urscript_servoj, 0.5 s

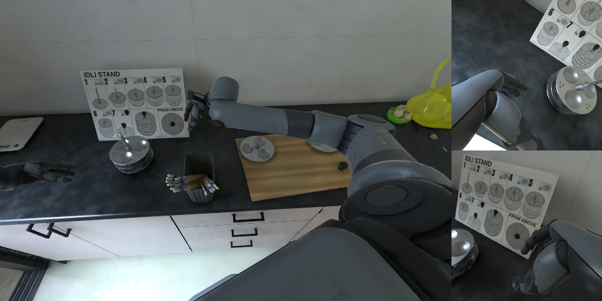R joints 39 59 -48 108 46 -51 81, 642 -145 185, 4 50 -86, 98 -20 -7, 24, tips 17 18 124, 26 74 125, 6 44 75, -13 40 66. L joints 57 71 -81 66 -40 48 -160, 625 273 149, -22 -79 -57, -81 -18 56, 96, tips 17 13 122, 29 -106 123, 6 -107 125, -18 -107 121. Torso joints 755. Camera 119 -34 655, 57 -28 -77, -44 -90 0
servoj([0.6823, 1.0357, -0.8433, 1.8861, 0.7974, -0.8897, 1.4069]) # right
rq_move(191) # right
set_thumb([0.017, 0.018, 0.124]) # right
set_index([0.026, 0.074, 0.125]) # right
set_middle([0.006, 0.044, 0.075]) # right
set_ring([-0.013, 0.040, 0.066]) # right
servoj([0.9933, 1.2448, -1.4189, 1.1524, -0.6913, 0.8342, -2.7872]) # left
rq_move(0) # left
set_thumb([0.017, 0.013, 0.122]) # left
set_index([0.029, -0.106, 0.123]) # left
set_middle([0.006, -0.107, 0.125]) # left
set_ring([-0.018, -0.107, 0.121]) # left
set_torso([0.755])

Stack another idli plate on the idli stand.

servoj([0.4762, 1.3317, -0.7328, 1.9727, 0.9498, -0.7111, 1.3268]) # right
servoj([0.9949, 1.2470, -1.4193, 1.1551, -0.6928, 0.8338, -2.7848]) # left
